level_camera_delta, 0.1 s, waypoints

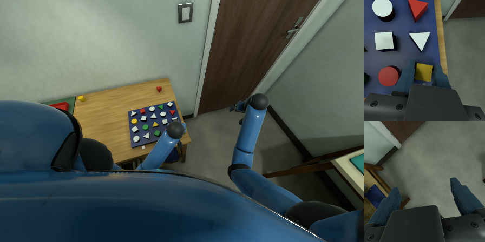R 349 606 416, 11 90 42, 97 0 -26, 94. L -28 656 335, -1 86 51, 100 -1 3, 35. Base. Camera 1486, 0 87 50, 100 0 0

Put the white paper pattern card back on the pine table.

R500500500 L493470506501501500500 B500499500
